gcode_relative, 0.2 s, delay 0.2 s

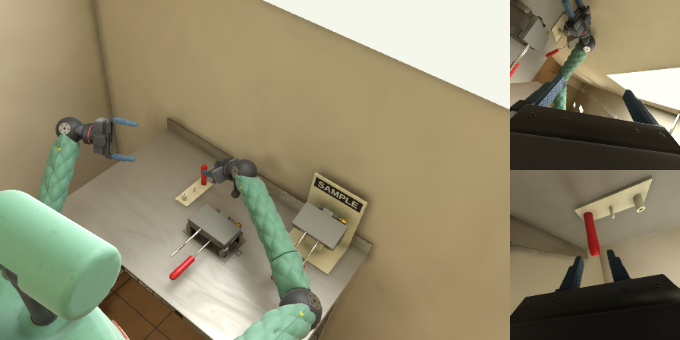R 862 305 124, 14 79 -60, -98 17 0, 44. L 642 460 320, 45 -89 0, 35 18 92, 110. Camera -50 -414 1348, 60 35 -72, 59 -80 10

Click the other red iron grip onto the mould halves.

T1 G91 G1 X3.0 Y12.6 Z-12.4
T2 G91 G1 X0.1 Y-0.2 Z0.0
